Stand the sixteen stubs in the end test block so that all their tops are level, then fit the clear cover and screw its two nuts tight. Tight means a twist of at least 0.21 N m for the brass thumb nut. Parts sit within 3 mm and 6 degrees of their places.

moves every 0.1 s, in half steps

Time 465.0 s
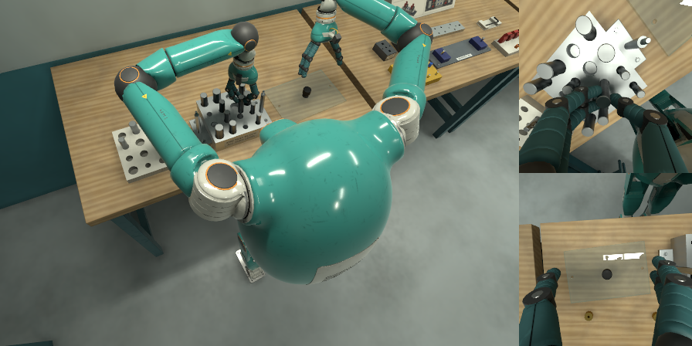C563 R570682442514594468409500459126t500425646i512574647m488574647e630644434 L503692413500600500594500465009t500514645i512487646m488487647e440641373

L501504498
hold
hold
L497504493
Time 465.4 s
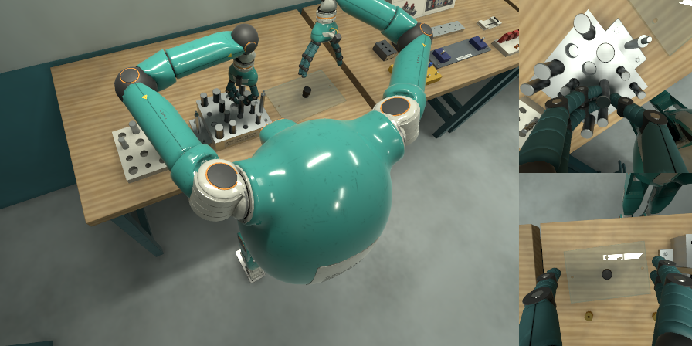C563 R570682442514594468409500459126t500425646i512574647m488574647e630644434 L503693412500600500594500465009t500514645i512487646m488487647e440641373

L495510490
L496514491
L499516494
L499518497
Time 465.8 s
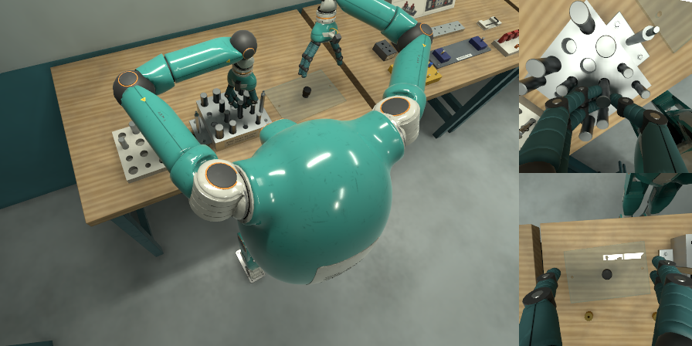C563 R570682442514594468409500459126t500425646i512574647m488574647e630644434 L503697411500600500594500465009t500514645i512487646m488487647e439643372

L498522499
L500528500
L500530500
L500524500
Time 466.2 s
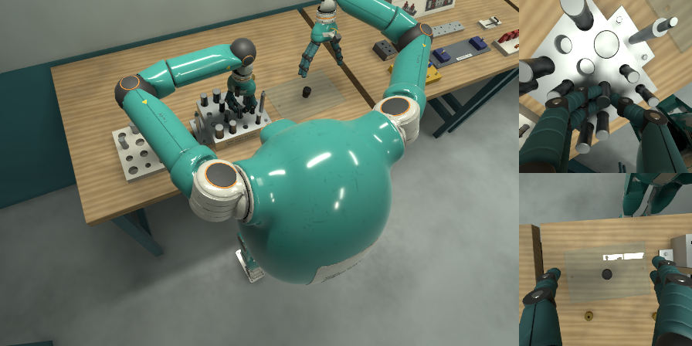C563 R570682442514594468409500459126t500425646i512574647m488574647e630644434 L503703411500600500594500465009t500514645i512487646m488487647e439646372

L500516500
hold
hold
hold
